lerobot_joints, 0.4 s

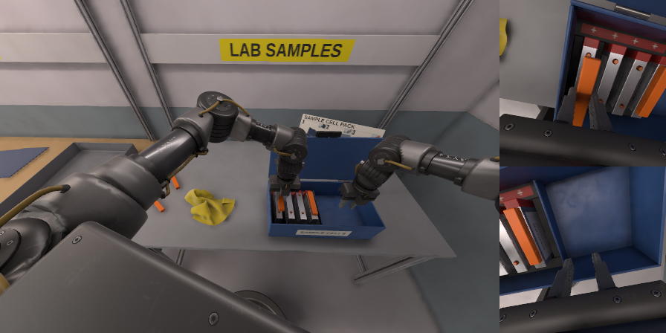R joints 90 20 -112 79 -68 5 129, 582 -202 971, 0 0 -100, 34 -94 0, 31. L joints 89 4 -112 82 -68 2 8, 527 51 963, 0 0 -100, 34 -94 0, 21. Torso joints 866. Base. Head 22 47. Camera 124 29 1561, 63 25 -73, 37 -93 0
{"right_j1.pos": 90.2, "right_j2.pos": 20.5, "right_j3.pos": -112.2, "right_j4.pos": 78.8, "right_j5.pos": -68.1, "right_j6.pos": 4.6, "right_j7.pos": 129.2, "right_grip.pos": 28, "left_j1.pos": 89.0, "left_j2.pos": 3.8, "left_j3.pos": -111.6, "left_j4.pos": 81.9, "left_j5.pos": -68.3, "left_j6.pos": 2.0, "left_j7.pos": 8.5, "left_grip.pos": 19, "t1.pos": 865.5, "forward.pos": 0.0, "left.pos": 0.0, "turn_left.pos": 0.0, "pan.pos": 21.9, "tilt.pos": 46.9}

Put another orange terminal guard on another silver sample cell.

{"right_j1.pos": 90.2, "right_j2.pos": 20.6, "right_j3.pos": -112.2, "right_j4.pos": 79.0, "right_j5.pos": -68.1, "right_j6.pos": 4.5, "right_j7.pos": 129.3, "right_grip.pos": 28, "left_j1.pos": 85.6, "left_j2.pos": 3.4, "left_j3.pos": -113.7, "left_j4.pos": 77.3, "left_j5.pos": -65.4, "left_j6.pos": 0.7, "left_j7.pos": 4.7, "left_grip.pos": 8, "t1.pos": 865.6, "forward.pos": -0.2, "left.pos": 0.0, "turn_left.pos": 0.0, "pan.pos": 21.8, "tilt.pos": 46.9}
